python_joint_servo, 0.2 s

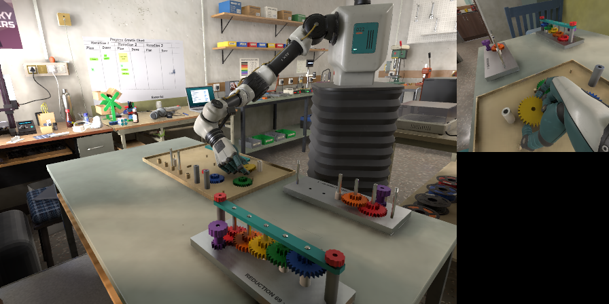R joints 13 46 62 99 -69 -26, 434 -421 837, -9 68 -73, 99 13 0, 36, tips 15 11 113, 15 81 112, 6 45 64, -10 43 57, -22 41 52. Torso joints 405. Base. Camera 1265 -348 1160, -94 -16 -30, -16 99 -3
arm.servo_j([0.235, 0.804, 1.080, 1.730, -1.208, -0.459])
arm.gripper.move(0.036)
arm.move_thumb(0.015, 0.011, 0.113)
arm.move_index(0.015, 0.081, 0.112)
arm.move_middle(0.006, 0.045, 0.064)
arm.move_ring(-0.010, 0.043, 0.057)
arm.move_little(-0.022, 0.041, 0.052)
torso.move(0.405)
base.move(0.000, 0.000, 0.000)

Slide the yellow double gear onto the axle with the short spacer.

arm.servo_j([0.221, 0.815, 1.105, 1.740, -1.201, -0.445])
arm.gripper.move(0.021)
arm.move_thumb(0.015, 0.017, 0.112)
arm.move_index(0.016, 0.076, 0.112)
arm.move_ring(-0.011, 0.043, 0.057)
arm.move_little(-0.021, 0.041, 0.052)
